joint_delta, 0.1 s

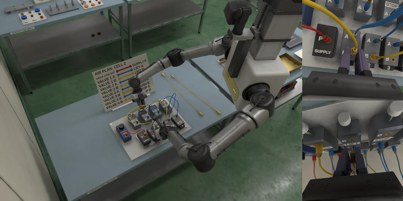R joints 53 26 -70 54 103 -77 -102, 562 -158 95, -29 57 -77, -89 -46 -1, 14. L joints 67 32 -113 97 39 -22 32, 483 49 94, 29 -57 -77, -89 -45 0, 14. Torso joints 535. Base. Camera 665 931 1422, -10 -65 -76, -99 9 4

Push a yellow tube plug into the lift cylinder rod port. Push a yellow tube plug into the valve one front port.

R500501500502499500501497 L501501500501500499500497
